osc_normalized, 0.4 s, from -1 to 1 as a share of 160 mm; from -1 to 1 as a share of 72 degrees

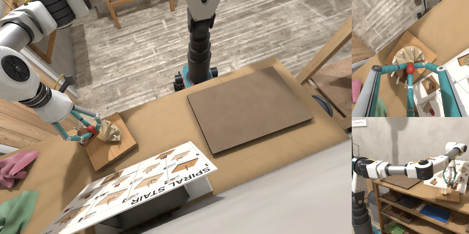R 578 -527 138, 0 0 -100, 83 56 0, 20, tips 0 -16 199, 15 8 199, -14 9 199. Base. Camera 828 -222 621, -44 -2 -90, 16 98 -10

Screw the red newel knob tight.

[0.000, 0.000, 0.000, 0.001, 0.000, -0.018, 0.72, 0.000, -0.088, 0.020, 0.109, 0.058, 0.032, -0.110, 0.072, 0.038, 0.000, 0.000, 0.000]
